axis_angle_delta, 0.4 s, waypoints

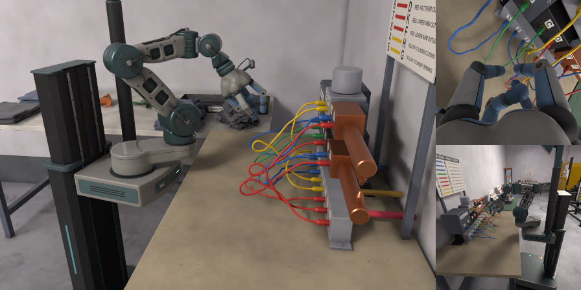R 429 185 226, 53 11 -84, 20 -98 0, 25, tips 0 -22 157, 28 0 157, 0 22 157, 23 0 98. Base. Camera 758 -962 601, -35 86 -38, 93 36 -2

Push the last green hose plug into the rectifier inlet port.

position: -4.1 -7.3 2.3; rotation: -0.26 0.97 0.01 7.4; gripper: 2.5; thumb: 0.0 -0.1 0.0; index: 0.0 0.0 0.0; middle: 0.0 0.0 0.0; ring: 0.0 0.0 0.1
base: 0.0 0.0 0.0
